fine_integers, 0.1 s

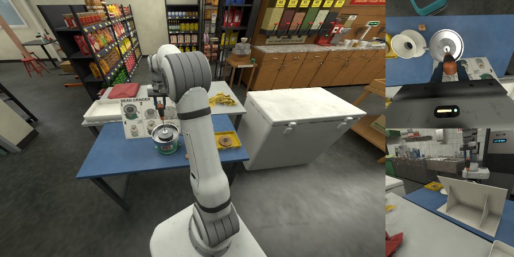R 625 -29 1139, -1 10 -100, 31 95 9, 32. Camera -5 110 1558, 64 -35 -68, -48 -88 0
62473,-2922,113944,-4939,-30721,-1441,3150

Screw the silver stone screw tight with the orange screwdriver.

62439,-2926,113523,-9865,-29691,-1626,2304
